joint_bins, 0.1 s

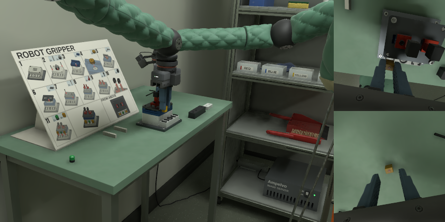R joints 65 13 -80 74 -115 87 3, 856 83 853, 0 0 -100, 83 -56 0, 36. L joints 83 55 -110 121 72 -71 90, 611 239 883, 0 1 -100, 33 -94 -1, 15. Torso joints 776. Base. Camera -242 906 1224, 74 -59 -32, -61 -79 4

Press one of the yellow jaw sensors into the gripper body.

128 128 128 128 128 128 128 83 126 127 128 127 127 130 130 1 128 128 128 128
